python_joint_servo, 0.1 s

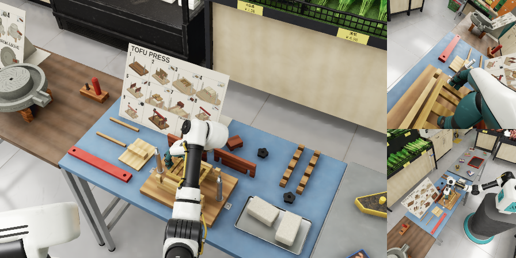R joints 46 -5 71 34 -103 -55, 569 -80 103, -12 4 -99, 31 95 0, 62, tips 16 9 125, 24 86 126, 6 85 125, -10 43 56, -22 42 51. Torso joints 357. Base. Camera -185 -304 1228, 63 14 -76, 17 -98 -4
arm.servo_j([0.797, -0.086, 1.231, 0.592, -1.803, -0.955])
arm.gripper.move(0.062)
arm.move_thumb(0.016, 0.009, 0.125)
arm.move_index(0.024, 0.086, 0.126)
arm.move_middle(0.006, 0.085, 0.125)
arm.move_ring(-0.010, 0.043, 0.056)
arm.move_little(-0.022, 0.042, 0.051)
torso.move(0.357)
base.move(0.000, 0.000, 0.000)

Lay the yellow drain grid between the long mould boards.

arm.servo_j([0.750, -0.101, 1.280, 0.546, -1.764, -0.996])
arm.gripper.move(0.047)
arm.move_thumb(0.017, 0.039, 0.120)
arm.move_index(0.023, 0.071, 0.125)
arm.move_middle(0.006, 0.069, 0.123)
arm.move_ring(-0.011, 0.043, 0.056)
arm.move_little(-0.022, 0.042, 0.050)
